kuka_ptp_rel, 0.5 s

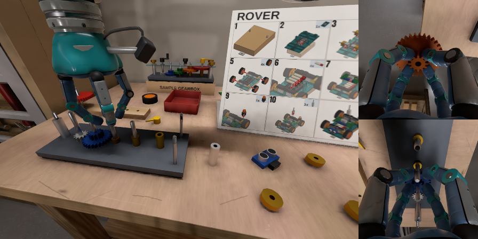R joints 91 5 -71 77 84 -92 -32, 382 103 81, 0 0 -100, -51 86 0, 19, tips 0 -17 123, 16 0 123, 0 16 123, -17 0 124. L joints 60 83 -45 111 -84 97 -10, 417 388 154, 0 0 -100, 60 -80 0, 19, tips 0 16 123, 16 0 123, 0 -16 123, -16 0 123. Torso joints 402. Base. Head -5 31. Camera 167 -8 197, 85 -8 -52, -9 -100 0

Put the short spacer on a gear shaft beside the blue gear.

R: PTP_REL {A1 1.75, A2 0.38, A3 1.83, A4 -0.02, A5 1.37, A6 -1.83, A7 0.05}
L: GRIP(4.3)
L: SET_middle({middle_x 0.0, middle_y 0.0, middle_z 0.5})
